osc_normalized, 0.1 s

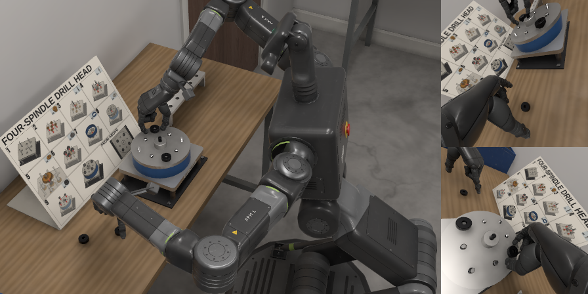R 474 15 126, 0 1 -100, 87 50 1, 20, tips 15 22 124, 15 72 125, 7 43 74, -10 40 66, -22 39 60. L 484 313 68, 0 0 -100, -53 85 0, 72, tips 15 12 123, 15 -106 124, 6 -44 74, -10 -40 66, -21 -39 60. Camera -45 1357 1391, 17 -71 -68, -97 -23 0

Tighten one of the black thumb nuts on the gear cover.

[0.001, 0.002, 0.006, 0.000, 0.000, 0.000, 0.57, 0.000, 0.000, 0.000, 0.000, 0.000, 0.000, 0.000, 0.000, 0.000, 0.000, 0.000, 0.000, 0.000, 0.000, 0.000, 0.000, 0.000, 0.000, 0.000, 0.000, 0.000, -0.50, 0.000, 0.000, 0.000, 0.000, 0.000, 0.000, 0.000, 0.000, 0.000, 0.000, 0.000, 0.000, 0.000, 0.000, 0.000]
